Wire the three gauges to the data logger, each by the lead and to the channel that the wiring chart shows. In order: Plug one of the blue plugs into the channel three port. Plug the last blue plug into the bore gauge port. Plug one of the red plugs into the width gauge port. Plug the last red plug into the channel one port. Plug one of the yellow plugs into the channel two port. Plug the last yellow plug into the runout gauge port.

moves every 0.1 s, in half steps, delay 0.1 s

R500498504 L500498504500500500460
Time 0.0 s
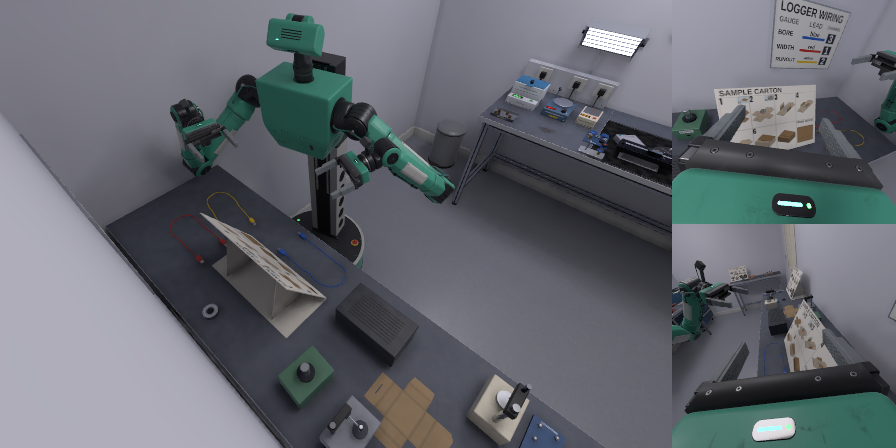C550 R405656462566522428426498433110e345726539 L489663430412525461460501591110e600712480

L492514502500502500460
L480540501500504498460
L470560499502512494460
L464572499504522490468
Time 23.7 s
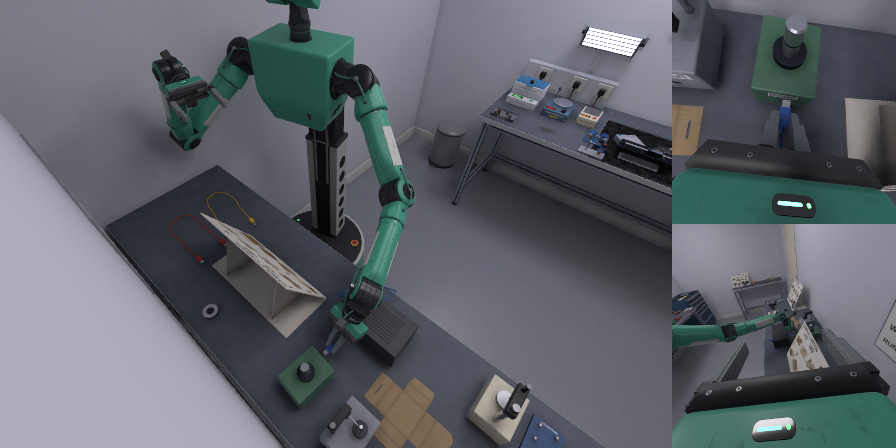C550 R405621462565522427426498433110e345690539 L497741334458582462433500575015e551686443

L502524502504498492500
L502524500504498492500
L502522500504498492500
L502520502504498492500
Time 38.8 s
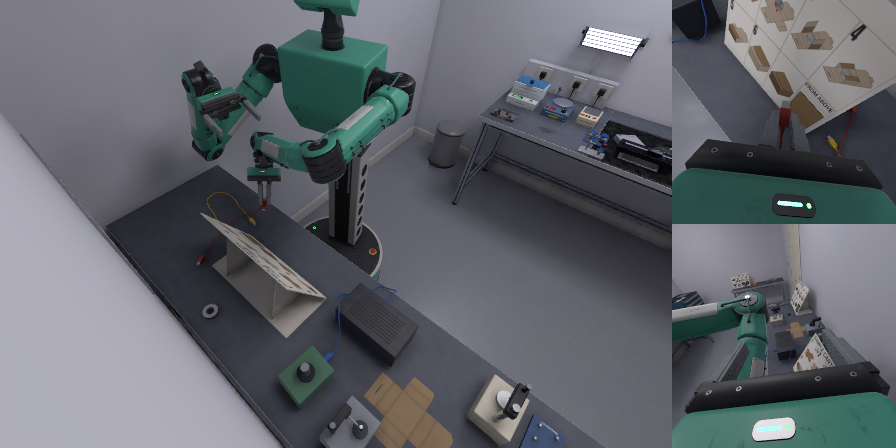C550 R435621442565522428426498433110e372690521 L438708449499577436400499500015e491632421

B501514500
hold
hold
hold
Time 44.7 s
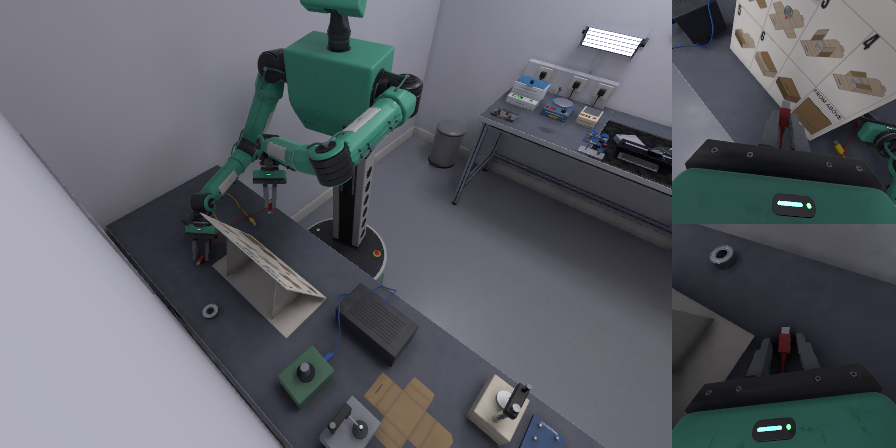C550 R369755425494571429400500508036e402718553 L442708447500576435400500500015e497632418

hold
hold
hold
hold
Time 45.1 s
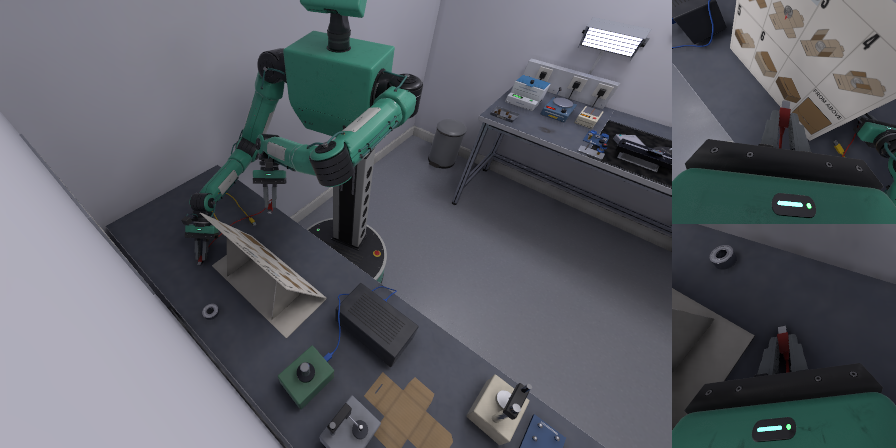C550 R369755425494571429400500508015e402718553 L442708447500576435400500500015e497632418

hold
R502468504
R504436512502500500500 L504494500
R505414530504500500500 L506466498
R511410546506502498500e483492526 L512440492500504500500e514440488
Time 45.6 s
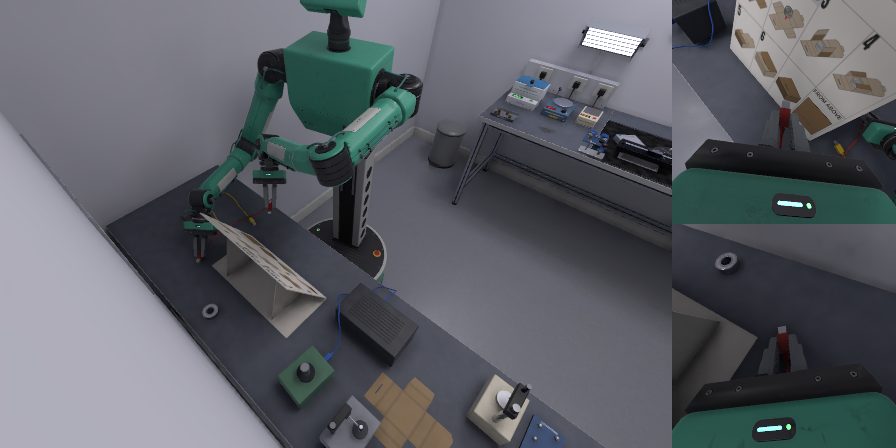C550 R369748427494571430400500508015e401717555 L442708446500576435400500500015e497632417

R516410560508506498500 L531430471502510500500e539410477
R524414569510508498500 L554436448502514500500e577418456
R534418571512512498500 L568458430504518500500e608444445
R544424569516516498500 L576478422506522500500e624462448
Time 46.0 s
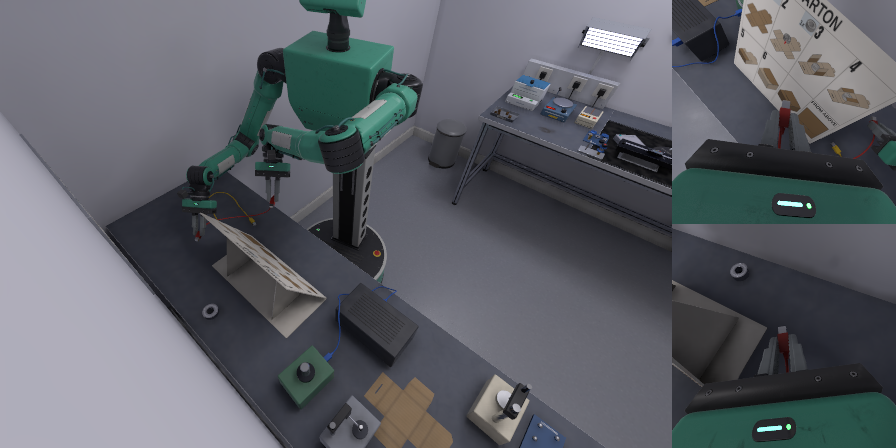C550 R372729439492575434401500512015e398716562 L447695441495577436400500507015e506617412

R554430564516520496500 L578490420504522498500e633478452
R564432558516522496500 L578496420504522498500e649496456
R579440544514524496500e479492477 L576500424504522498500e651500468
R589446527512524494500e451474467 L578502424502522498500e653492484
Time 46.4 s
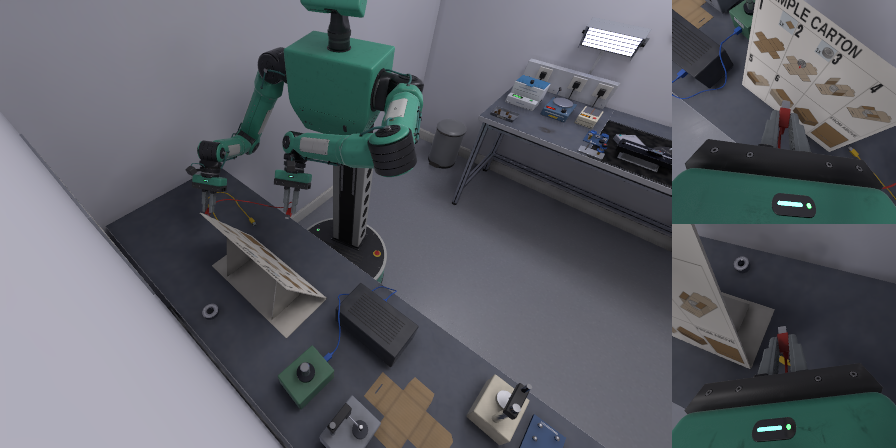C550 R383714453485582444403500526015e398716564 L464692424486580441403500523015e536612402

R596458501508520496500e450470443 L580504424502522498500e654490496
R601470477502518498500e460474421 L582504426502522498500e658494509
R599482459498514500500e471476409 L584502430502522500500e653498522
R598490449494512502500e479474401 L588502433500522500500
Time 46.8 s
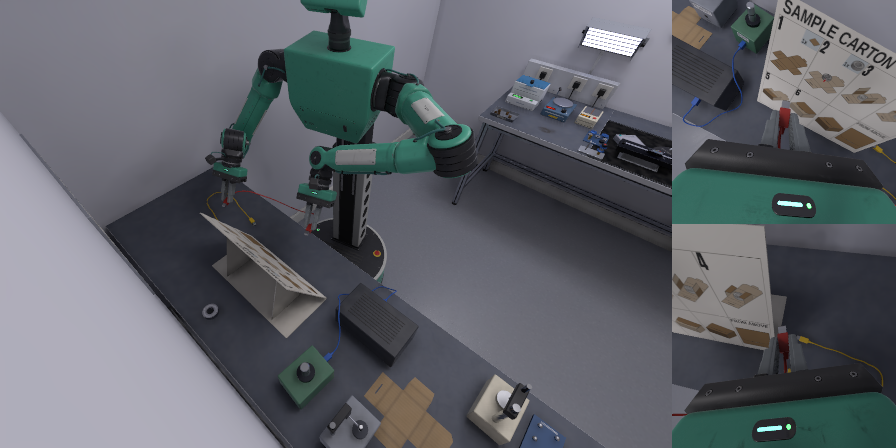C550 R403705454478585452409500541015e389711553 L482693408477581447408500539015e570610401

R596494443492510504500e465452395 L592500439498522500500e659526549
R594496439490506504500e451428385 L594498445498520502500e660550563
R590498437488506504500e456414375 L599496451496520502500e656558579
R588498439488506504500e480416373 L601496457494518502500e639550592
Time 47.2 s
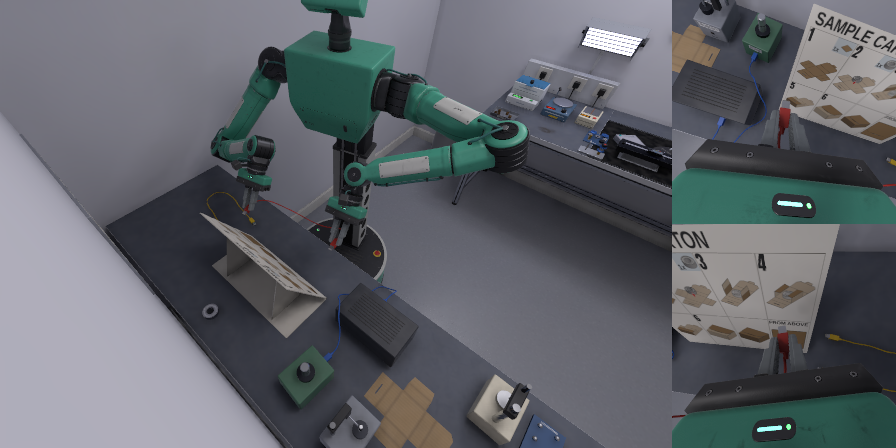C550 R424703441471581449412499548015e382700530 L502694395468581451416499554015e605615412

R588496439486504506500e504418372 L603490459492516504500
R588492443488504506500e526428379 L601490463494514506500
R581486452490502506500e537436391 L591488465496512504500
R573480466492502504500e541444409 L577488466496508502500
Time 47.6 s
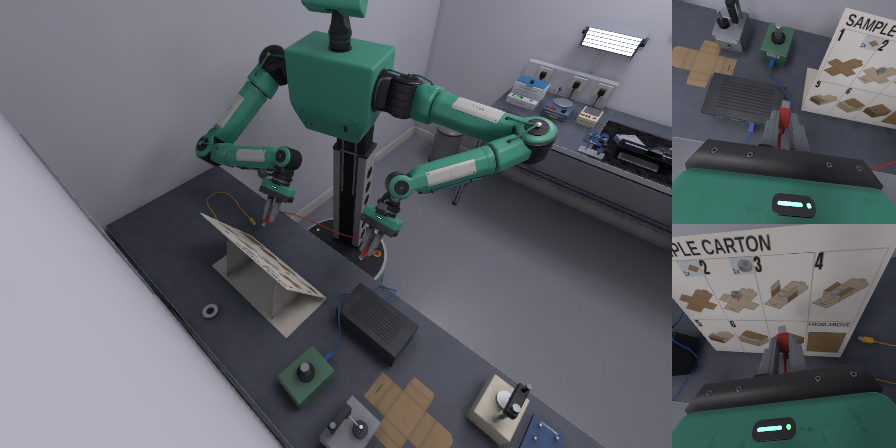C550 R443703428465574443415500553015e383683502 L525693386459578452423499564015e633625435

R559478480e534450429 L559488470
R542478491498500500500e525458449 L543490475498502500500
R522486499e515474472 L520492487
R506494502 L506494498
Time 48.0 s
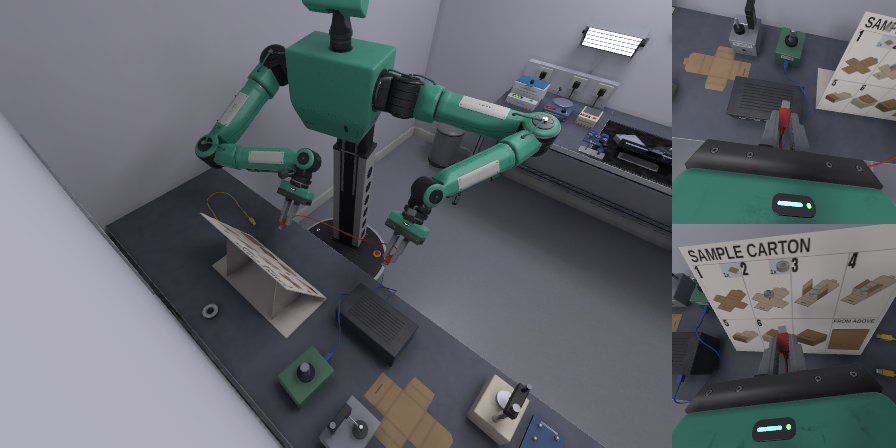C550 R457698422462571440415500553015e391672486 L539691379456576453426500567015e642629448

hold
hold
hold
hold
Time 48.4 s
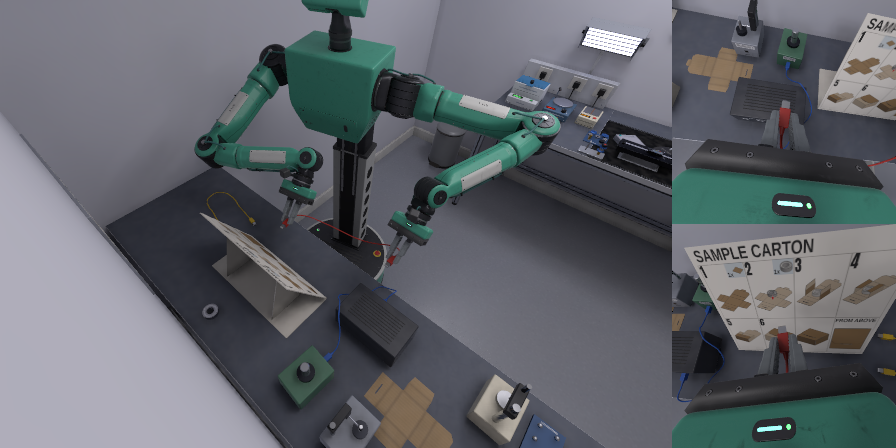C550 R458698422462571440415500553015e391671485 L540690378456576452426500567015e643629448

R498498504 L498500504
hold
hold
hold
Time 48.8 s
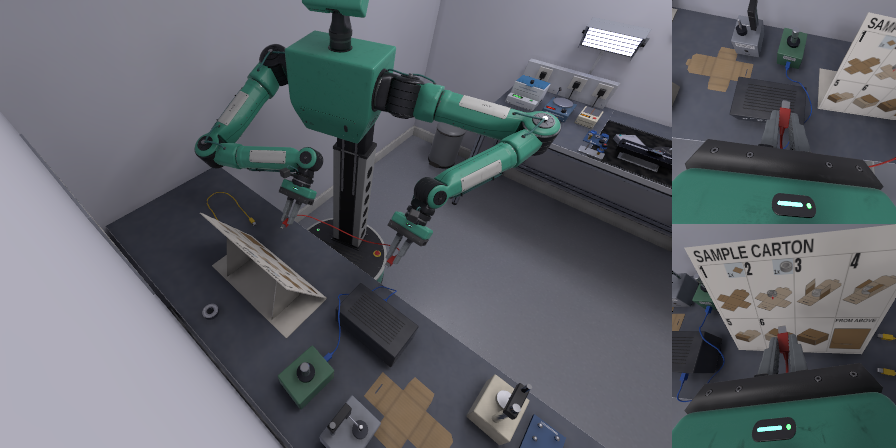C550 R458698422462571440415500553015e391671485 L540691378456576452426500567015e643629448

hold
R500498504 B500501500
B501505501
B503513503
B505523505
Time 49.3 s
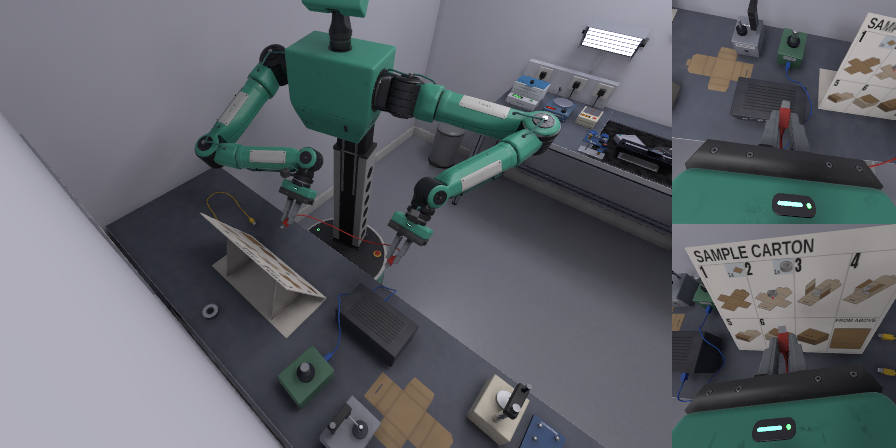C550 R458698422463571440415500553015e392671485 L540691378457576452426500567015e643629448

R504500498 B506533507
B507541509
B509548510
B510554512
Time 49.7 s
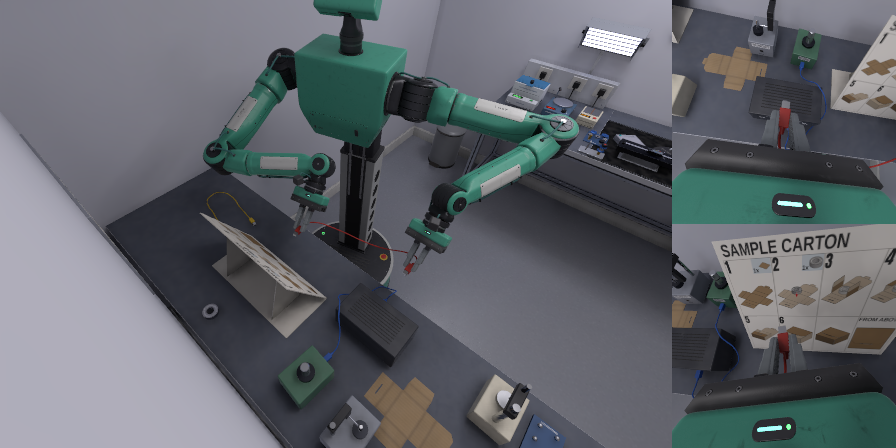C550 R471698412464571439414500551015e404671474 L554691370458576451425500566015e656629442

B511558513
B511561513
B511563513
B511563514
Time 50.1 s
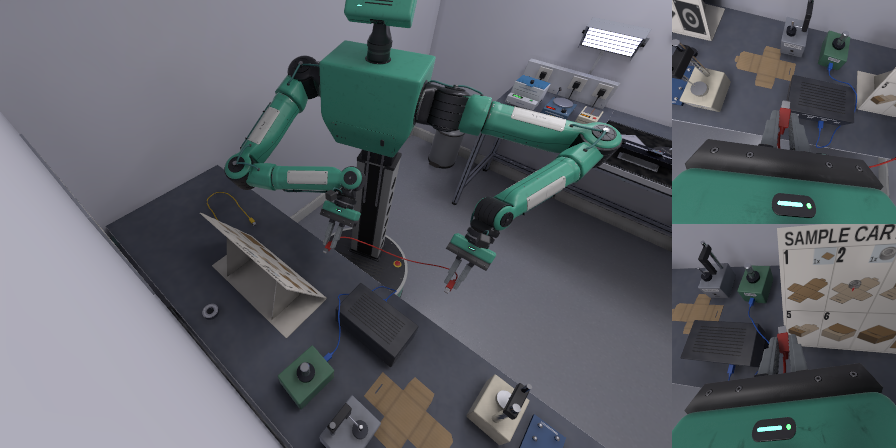C550 R496698395466571438412500548015e426671454 L581691356459576450422500563015e679629432

B511561513
B511557512
B510552511
B509546510
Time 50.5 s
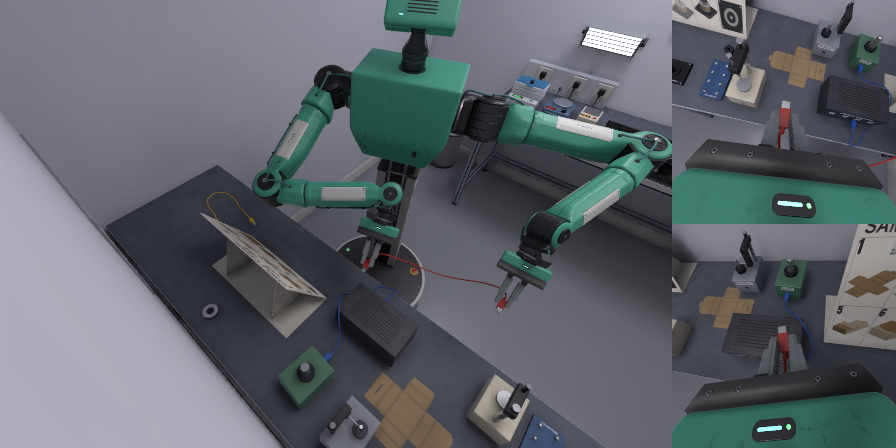C550 R524698378468571437411500545015e451671435 L610691343461576448420500560015e705629422

B507539509
B506530507
B504520504
B502511502
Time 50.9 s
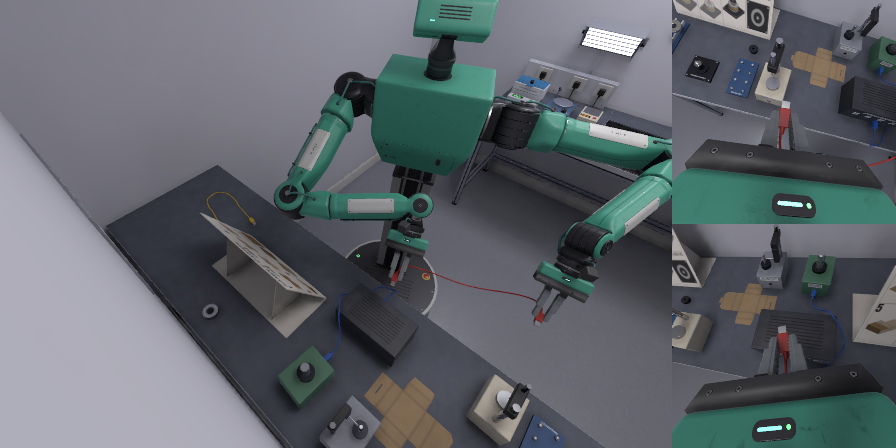C550 R542698368470571436409500542015e467671422 L629691334462576447418499558015e722629416

hold
hold
hold
hold
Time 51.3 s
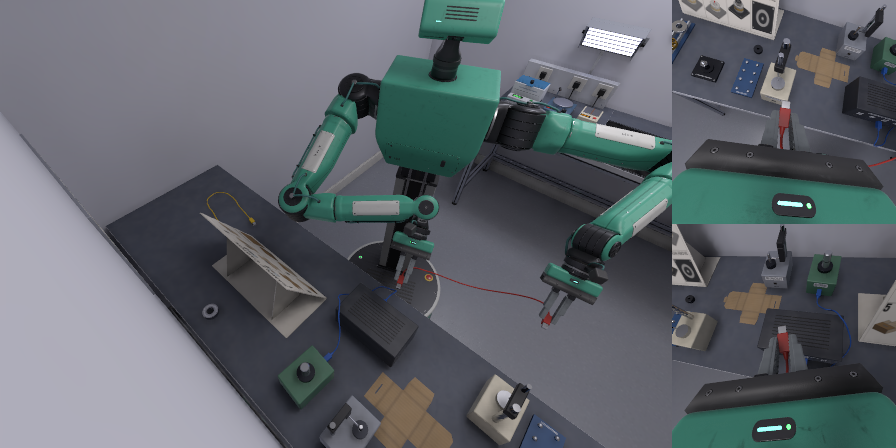C550 R544698367470571436409500542015e470671421 L631690333463576447418500557015e725629415

hold
R500498502 L500498502
hold
hold
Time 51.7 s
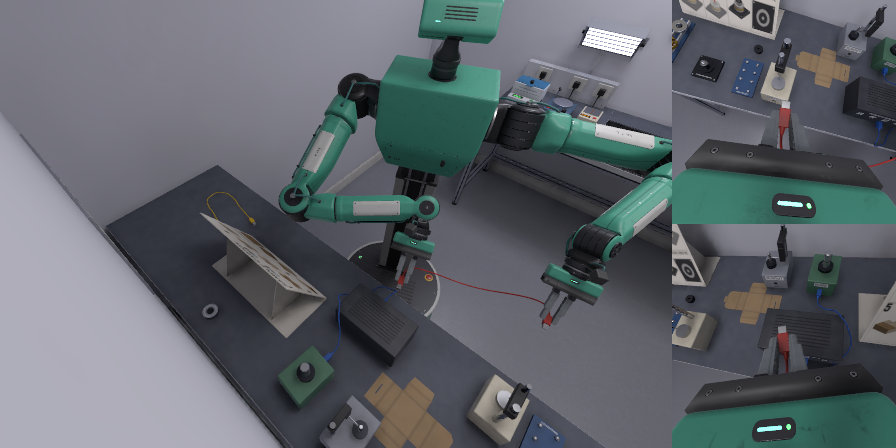C550 R545698366470571436409500542015e470671420 L632691333463576447418500557015e725629416

hold
hold
hold
R512522502e508486488 L500524494
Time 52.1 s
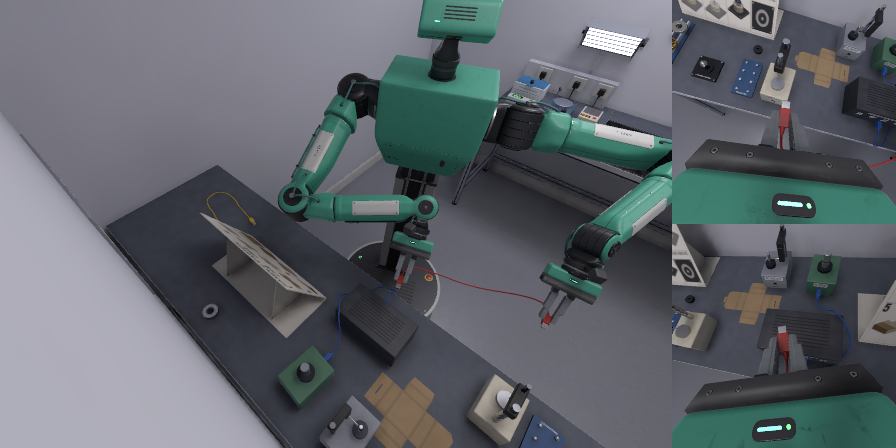C550 R544698366470571436409500542015e470671420 L631691333463576447418500557015e724629415

R522548503500504500500e519476477 L500552488500502500500
R534564505500508500500e537470465 L501574482500504500500
R542572507500512500500e555470458 L505588480500506500500
R548574509500516500500e571472456 L509594482500508500500e479508459
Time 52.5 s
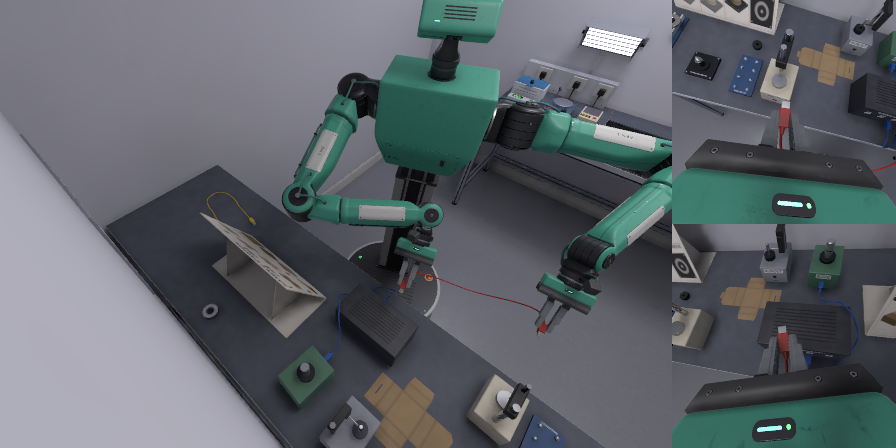C550 R549707367468571437411500545015e474667416 L632701330462577448419500558015e722628411

R550576513502518498500e579478460 L511594482500508500500
R552578513502518498500e589482465 L508596484500508500500
R548580511502518500500e595484469 L505594480500508500500e467524451
R540578505500518500500e587502482 L501592478500506500500
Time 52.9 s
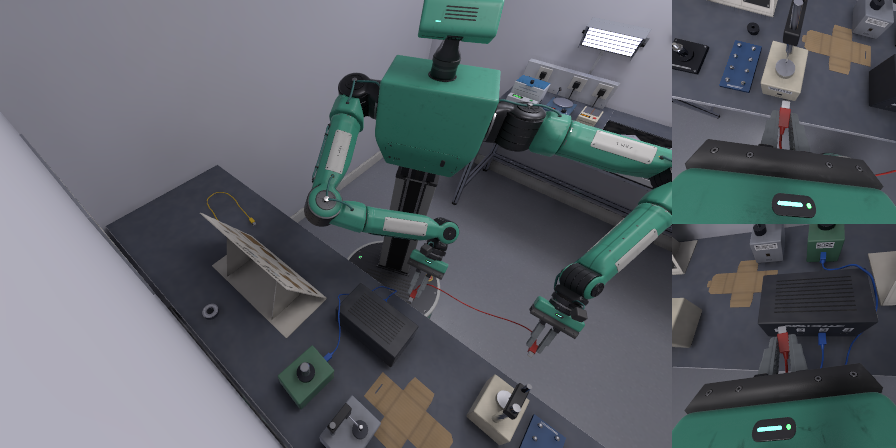C550 R560724368460571441417500556015e492662407 L634722326459577451423500564015e717630402

R532576499500516498500e570532500 L497590476500506500500
R514570492500512498500e544542511 L487578474500504500500
R496560484500508498500e524534513 L479562475500502500500
R485546482 L475544479
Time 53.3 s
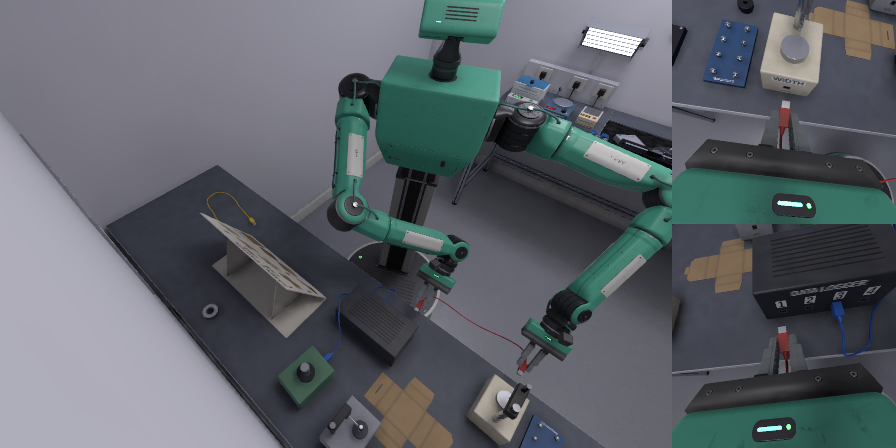C550 R567741368453571447425500566015e507667407 L634742320457577453426499567015e709638391

R482534483500500500500 L479532481
R488514492 L488516490
hold
R500498502
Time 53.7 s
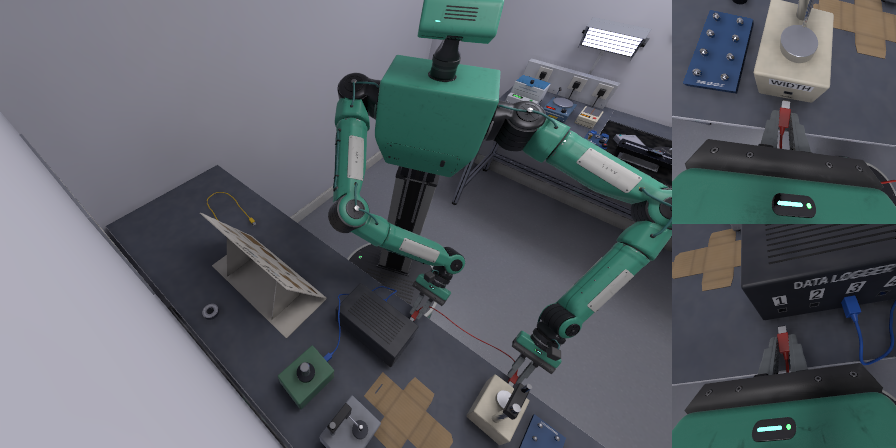C550 R564749364452571448426500567015e508670408 L630750315457577453426500568015e703644386

hold
hold
hold
hold
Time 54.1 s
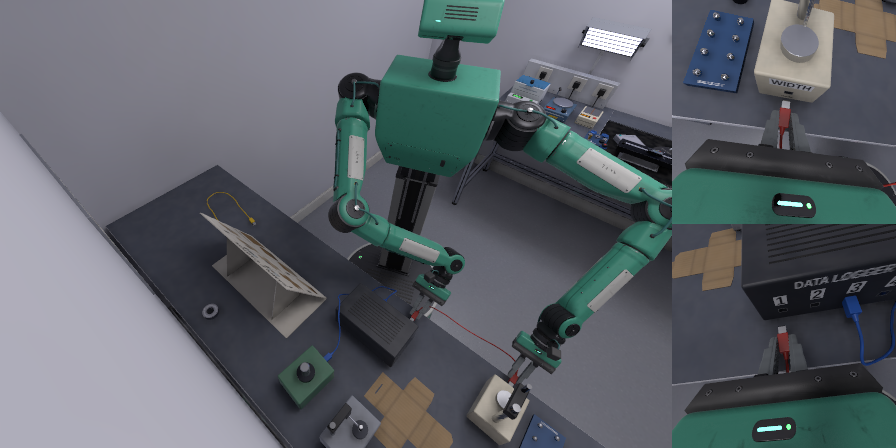C550 R564749364452571448426500567015e508670408 L631750315457577453426500568015e703644386

R498498504 L496496502
hold
hold
L500498504
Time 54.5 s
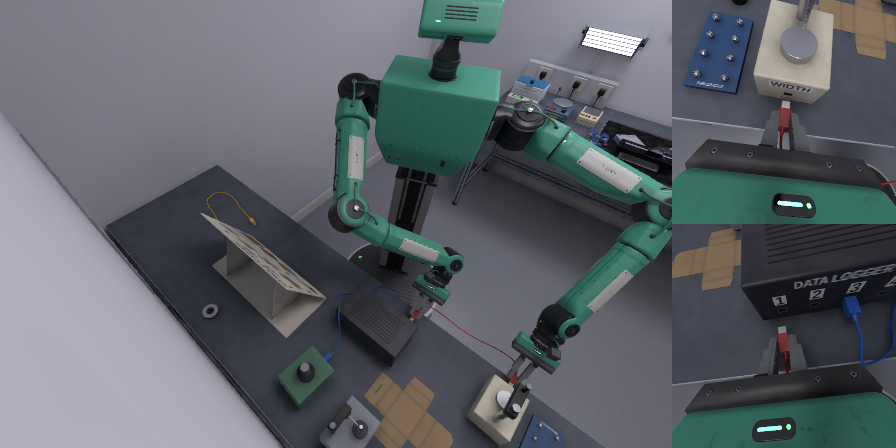C550 R564749364452571448426500567015e508670408 L630750315457577453426500568015e703644386

hold
hold
L492500500502502498500
L484500494
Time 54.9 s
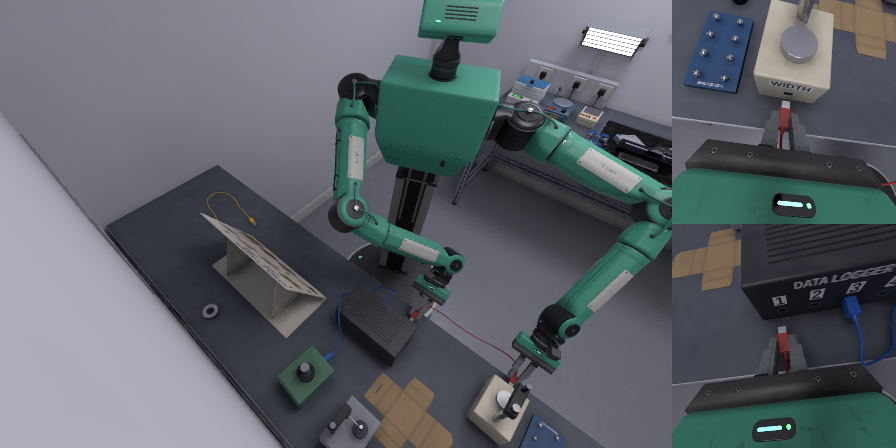C550 R564749364452571448426500567015e508670408 L630750315457577453426500568015e703644386

L484498490
L488500494
L490498494
L488496494
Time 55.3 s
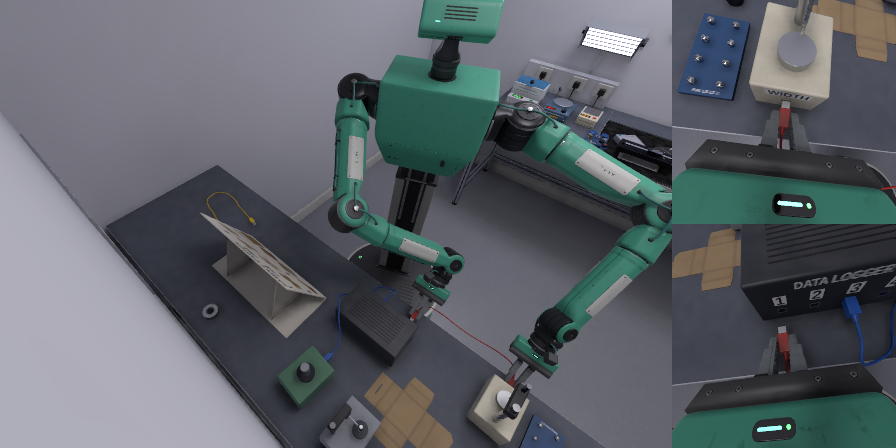C550 R564749364452571448426500567015e508670408 L628750313457578454427500568015e700643382

L486498490
L484498490
L486498492
L486498490
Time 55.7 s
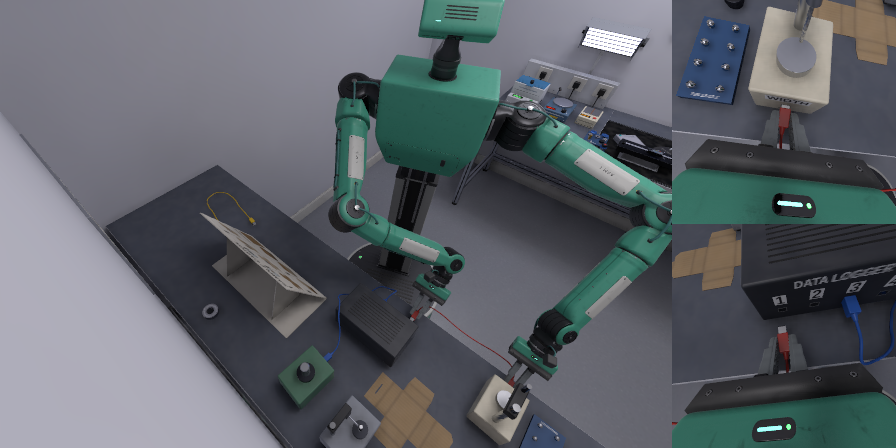C550 R564749364452571448426500567015e508670408 L626750311457578454427500568015e698643381

L486500492
L486500492
hold
hold
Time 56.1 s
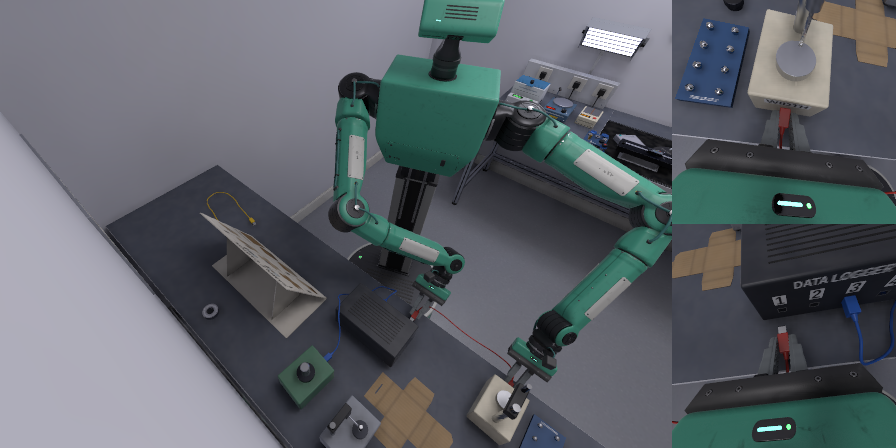C550 R564749364452571448426500567015e508670408 L626750310457578454427500568015e697643380

hold
hold
L496500502
L500498506
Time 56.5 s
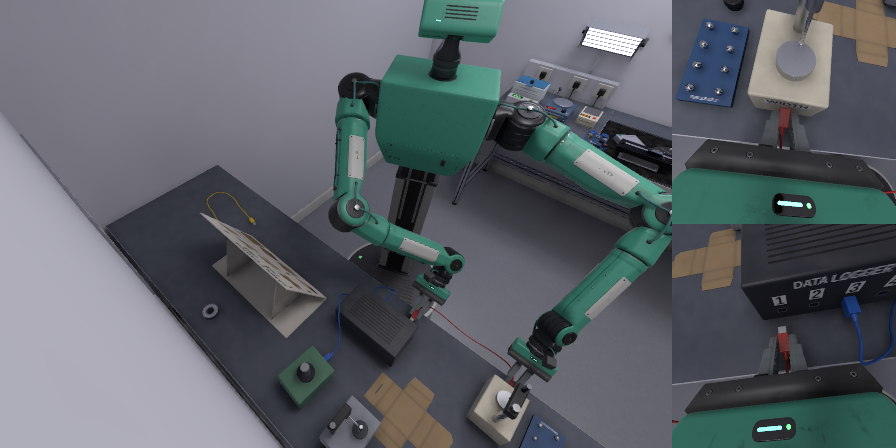C550 R564749364452571448426500567015e508670408 L626750310457578454427500568015e697643380

L502498508
hold
hold
L500498506500500500521
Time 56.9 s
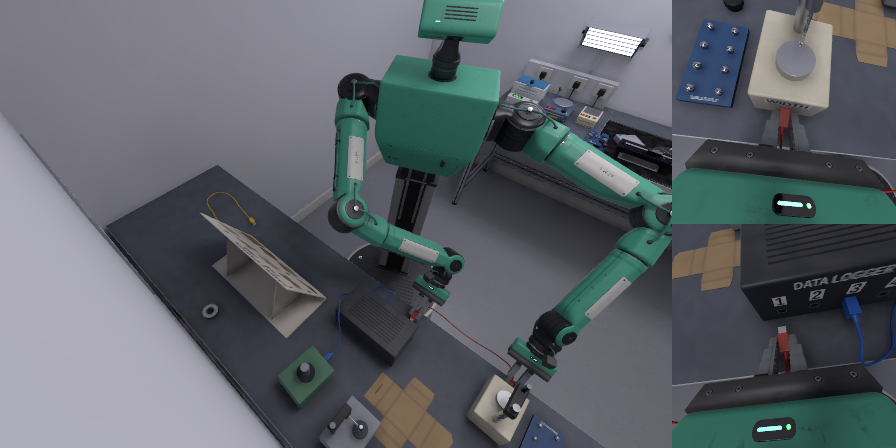C550 R564749363452571448426500567015e507670408 L626750310457578454427500568015e698643381

hold
hold
L500498504
hold
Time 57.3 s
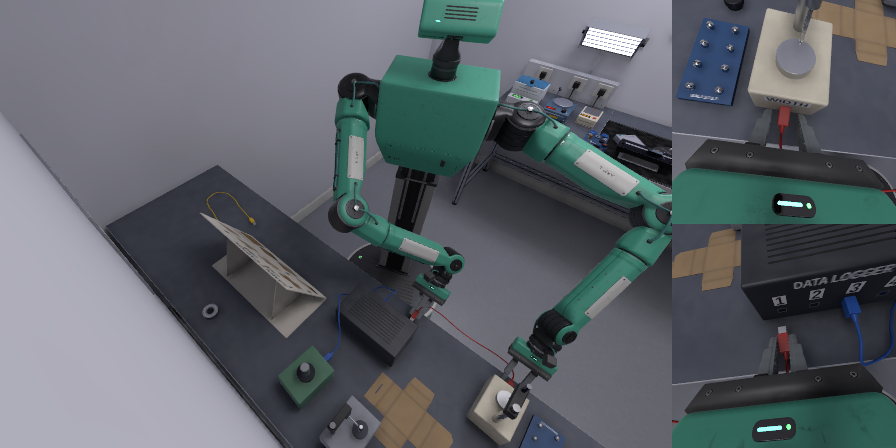C550 R564749364452571448426500567015e508670408 L626750311457578454427500568036e699643381

hold
hold
R492496498
R488494494500502500500
R484494492
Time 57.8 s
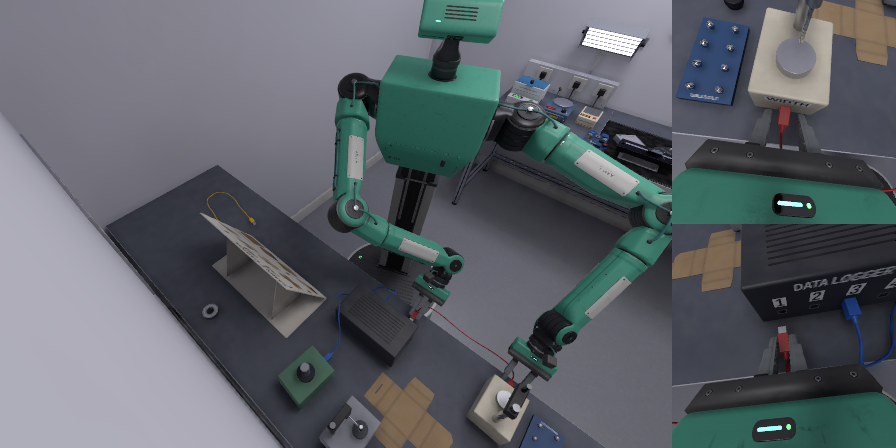C550 R563749363452571448426500567015e507670408 L626750311457578454427500568036e699643381

R484494492
R486494494500502498500
R488494494
R488494492
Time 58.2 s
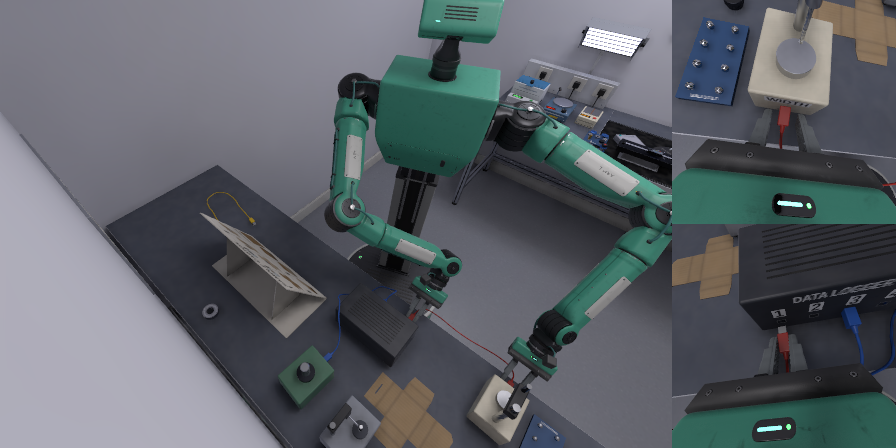C550 R560748361452571449427500568015e505669408 L626750311457578454427500568036e699643381

R488496492
R488498494
R488498492
R486498490500500502500
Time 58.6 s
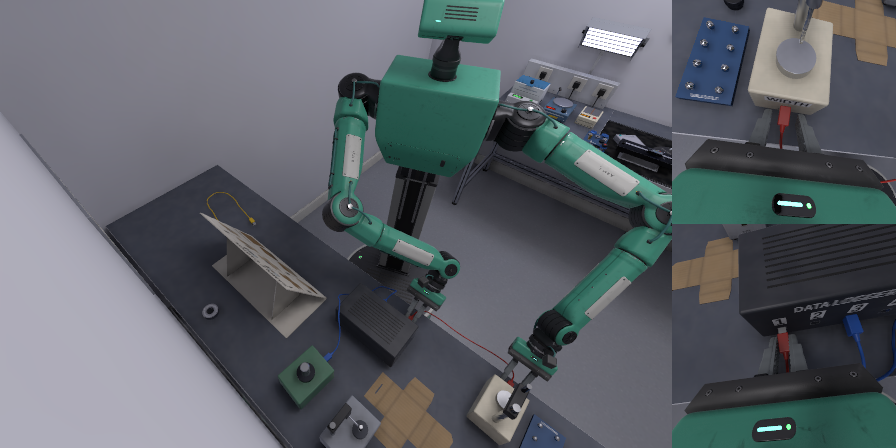C550 R558748359452572449427500568015e503668408 L626750311457578454427500568036e699643381

R484498488
R484498490
R484498488
R484498488
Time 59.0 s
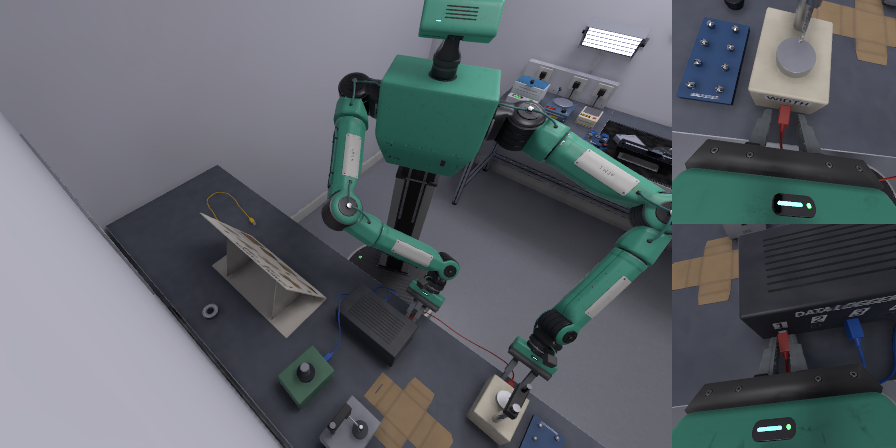C550 R557748358453572450427499568015e502668408 L626750311457578454427500568036e699643381

hold
hold
hold
R496498500
R500498504
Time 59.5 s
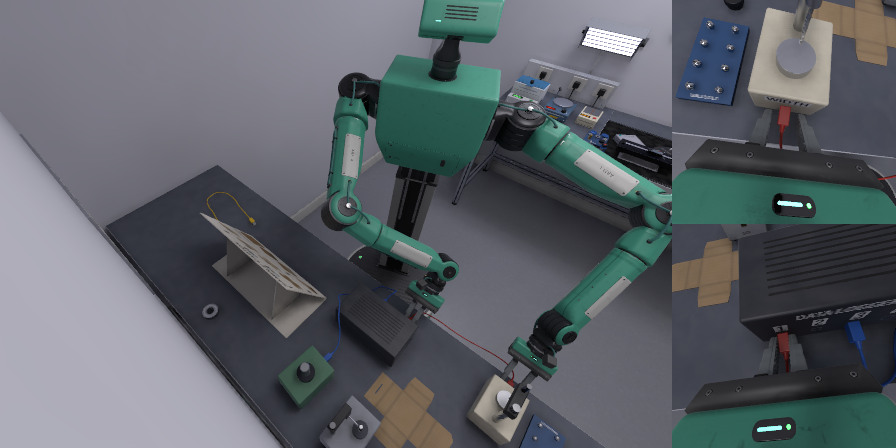C550 R557748357452572450427499568015e502667408 L626750311457578454427500568036e699643381

R500498506
hold
hold
R500498504500502500521
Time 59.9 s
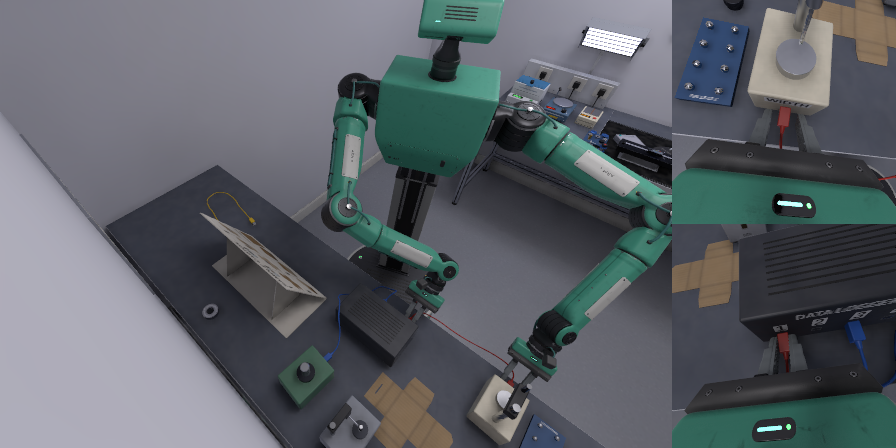C550 R557748357452571449427499568015e503668408 L626750311457578454427500568036e699643381

hold
R500498504500500500500
hold
hold
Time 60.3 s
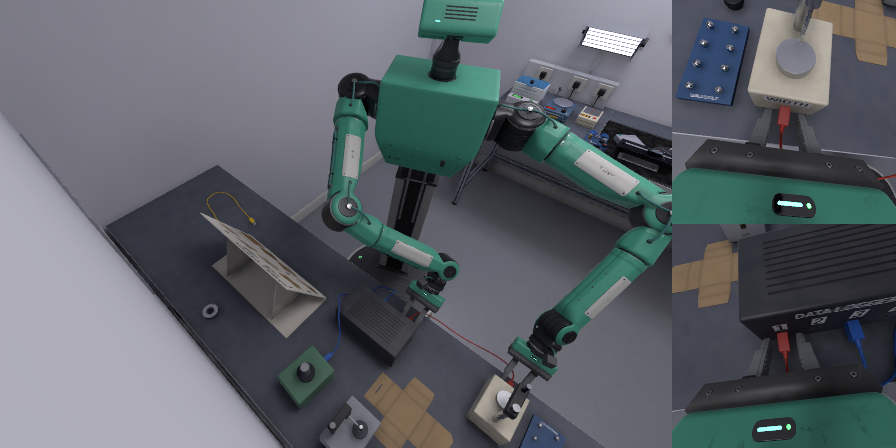C550 R557748358451571449427499569036e503668408 L626750311457578454427500568036e699643381

hold
R508470516500498500500 L508474514
R513442532500496498500 L519448527500502500500
R499422542502490498500 L525426535500504500500
R475414545504484496500e436442492 L519414539500506500500e547454541
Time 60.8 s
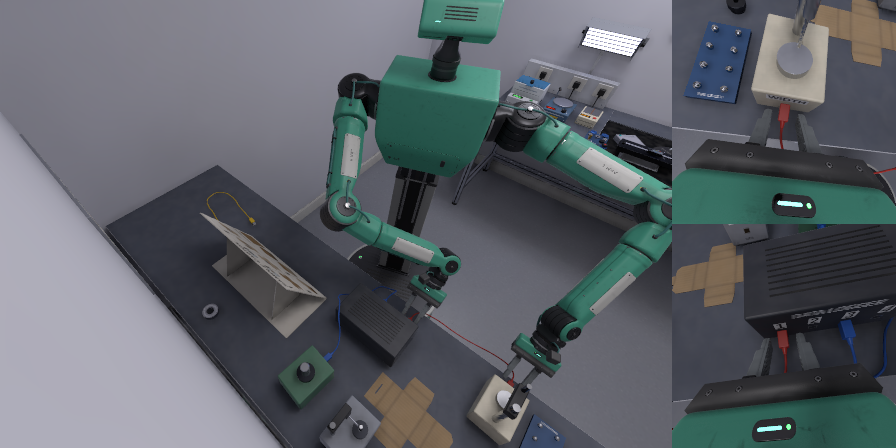C550 R558742360453572449426500567036e501665407 L628745313457578454427500568036e702639384

R447418540504480496500 L499408540498512500500e545474547
R427426536506476496500 L477406537498520502500e537484543
R415436534508472496500 L455408529498526504500e517484521
R411442531508472496500 L439412524496532506500e502480500
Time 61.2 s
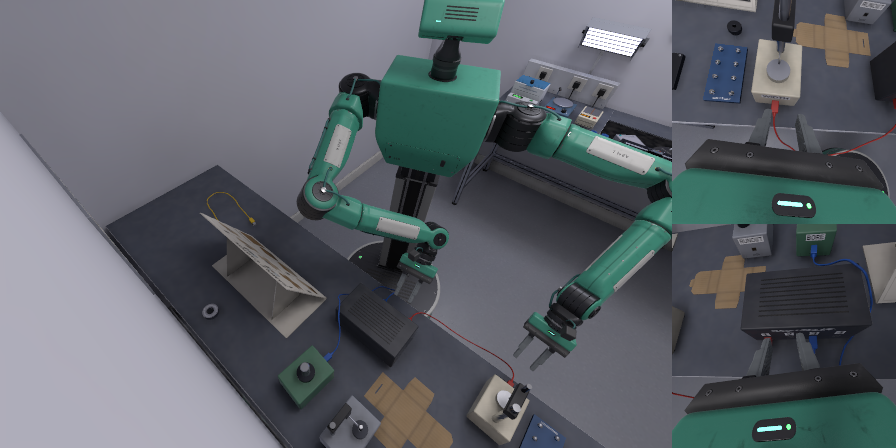C550 R549725369463574444417500555036e482651407 L629726321453577457433500574036e712632394

R407448531508472496500 L429416522496534506500e492484490
R405454533508470496500 L425420520498534506500
R403460535506470496500 L427424520498532506500
R401464535506472498500e391438597 L429424520496528506500
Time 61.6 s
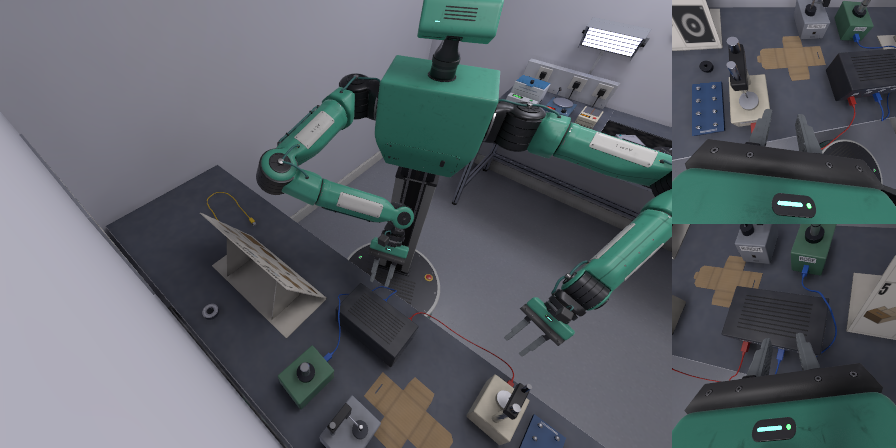C550 R529714375478579442406500535036e456636418 L614708324441574468452500588036e712629394

R401470537506472498500e399438609 L439428518498522504500e487494482
R403476541506472498500e404446623 L453438517500516504500e482488483
R401480545506472498500 L465448517500510502500
R403482547504474500500e422492654 L476456513
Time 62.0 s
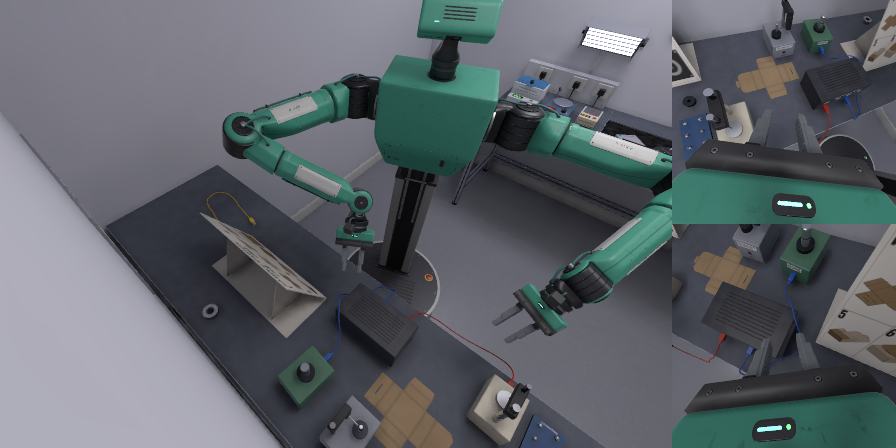C550 R507707383492581442401500514036e432624442 L601694327434571478468499595036e709626390

R404488551504476500500e433520666 L488474510
R404492553502476500500e451522669
R404494557502476500500e467512669
R408496561500478500500e485514664
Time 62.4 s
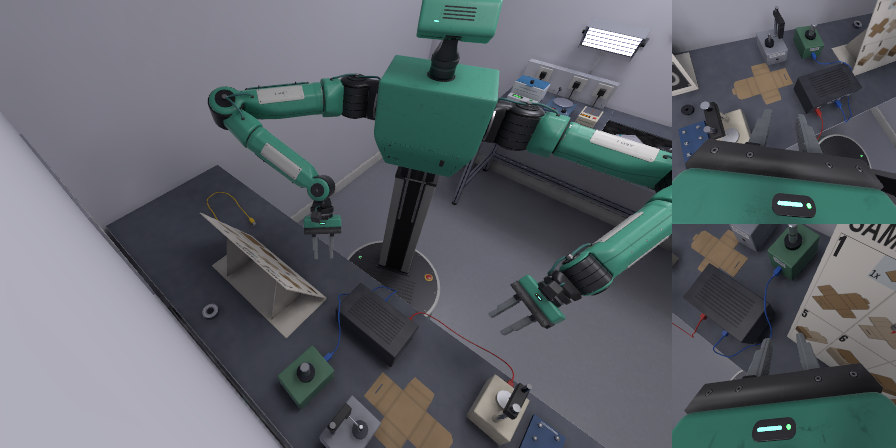C550 R486705393503583444400500495036e417625478 L598688328433571479469500595036e709624390

R412500563500480500500e500516654
R414500566498480500500
R414502570498480500500
R418504572496482500500
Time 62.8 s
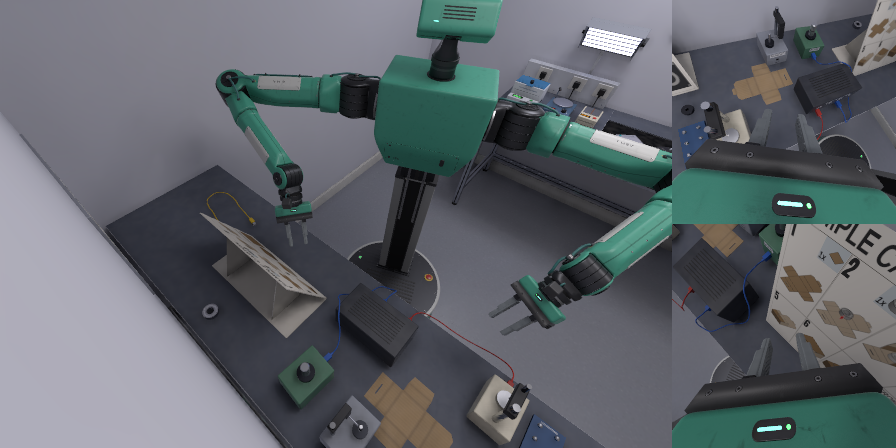C550 R466704406512583445402500479036e416628513 L598688328433571479469500595036e709625390

R418506574496484500500
R420508574496484500500
R420512576496484500500e543518589
R420514576496486500500e542518575
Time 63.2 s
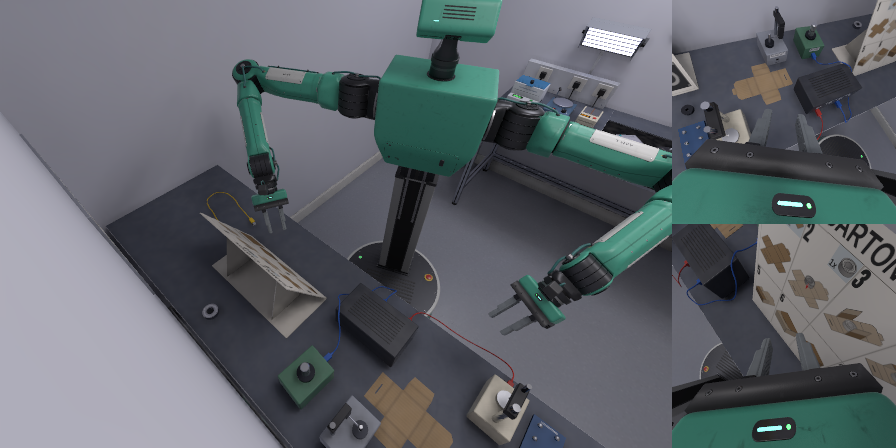C550 R447706422519581445406500467036e424631540 L598688328433571479469500595036e709625390

R422516574496486498500e538518563
R422522572496486498500e531518545
R420526570494486498500e525522533
R420528568494488498500e517518521
